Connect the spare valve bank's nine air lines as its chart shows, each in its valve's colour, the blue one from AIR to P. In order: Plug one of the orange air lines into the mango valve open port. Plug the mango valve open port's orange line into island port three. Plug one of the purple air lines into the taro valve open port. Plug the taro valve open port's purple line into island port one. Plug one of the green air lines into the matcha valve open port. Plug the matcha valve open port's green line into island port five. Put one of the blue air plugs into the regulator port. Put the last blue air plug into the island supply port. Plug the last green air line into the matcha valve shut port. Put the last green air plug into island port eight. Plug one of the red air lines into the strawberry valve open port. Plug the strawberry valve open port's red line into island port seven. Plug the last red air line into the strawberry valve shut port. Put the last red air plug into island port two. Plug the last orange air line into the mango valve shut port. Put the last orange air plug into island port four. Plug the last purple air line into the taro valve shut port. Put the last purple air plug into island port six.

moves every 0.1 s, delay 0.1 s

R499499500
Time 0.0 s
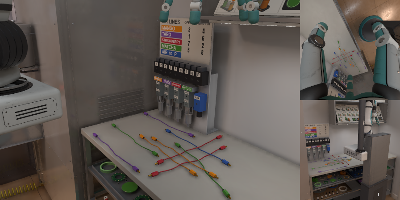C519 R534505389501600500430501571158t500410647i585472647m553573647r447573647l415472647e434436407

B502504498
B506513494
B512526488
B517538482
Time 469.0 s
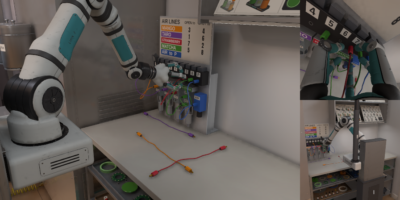C519 R539580563583528548541527413055t500463647i533490646m520528647r480528647l468489646e456489468

Rr499501500
R497498497l499500500
R491496493
R487494491
R486494490
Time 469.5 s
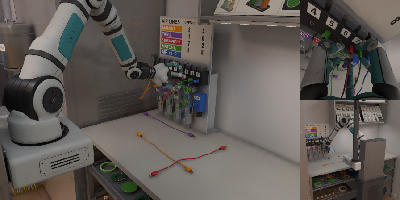C519 R537579562583528548541527413058t500463647i535489646m521530646r478530647l466489646e455488467

R483495488
R476498482
R471499478
R470499476
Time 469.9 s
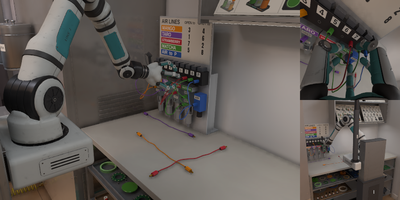C519 R529578557583528548541528413058t500463647i535489646m521530646r478530647l465489646e451484464

R470499477
R470499477
R472499479
R477499482
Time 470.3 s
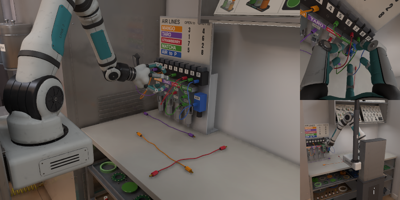C519 R516578547583528548541527413058t500463647i535489646m521530646r478530647l465489646e445479458

R484499487
hold
hold
R500499499
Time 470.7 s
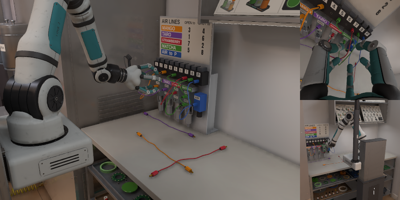C519 R508578542583528548541527413058t500463647i535489646m521530646r478530647l465489646e441477455

hold
R500500494502502501500t500496496i558481496m503503496r498503496l442481496
R500504486505506505500t500499492i578474483m500500492r500501492l422475483
R500509476510511509500t500504489m498497489r502498489
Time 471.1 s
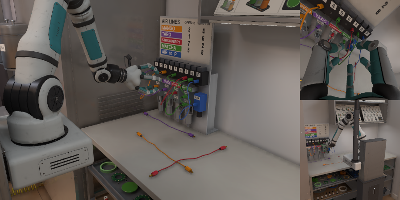C519 R509578541584528547540529413059t500462646i548485650m522530645r478530646l453485650e441477455

R500513465514516513500t500508490m496494490r504494490
R500516458517520515500t500510494m495493494r505493494
R500517457518522514500m494492497r506492497l497499497
R500517458517523513500t500504499i501500499m496495499r504495499
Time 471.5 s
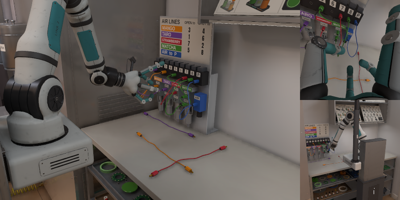C519 R509584527587535534513551415046t500470634i612463630m518525633r482525634l388464630e441476453

R501517458517524512500t500503500m497496500r503495500
R501517458517524510500t500503500r502497500
R501517458517525508500t500504500
R501516459517526507500t500499501
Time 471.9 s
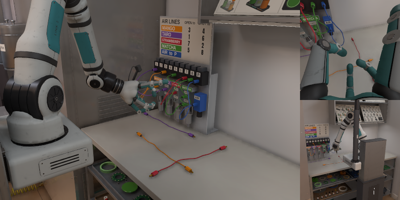C519 R509592509588545514475571434032t500475633i612463629m514519633r486519633l387464629e441475452

R501516460516526506500t500502500
R502516463516526505500
R504514469516527503500t500502499
R507513476516527501500
